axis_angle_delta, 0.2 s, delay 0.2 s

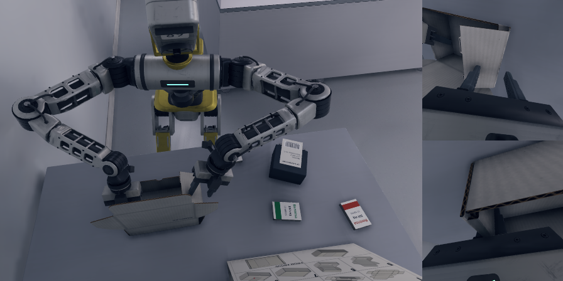R 493 -159 26, 45 7 -89, -16 99 0, 9. L 445 82 112, 22 -37 -90, -8 91 -40, 53. Base. Camera 787 101 887, -57 2 -82, 1 100 1

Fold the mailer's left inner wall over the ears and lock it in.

right position: 0.1 0.0 -0.1; rotation: 0.32 -0.92 0.22 0.7; gripper: 0.8
left position: 0.6 -3.4 -2.8; rotation: 0.75 -0.64 0.16 4.9; gripper: 4.7
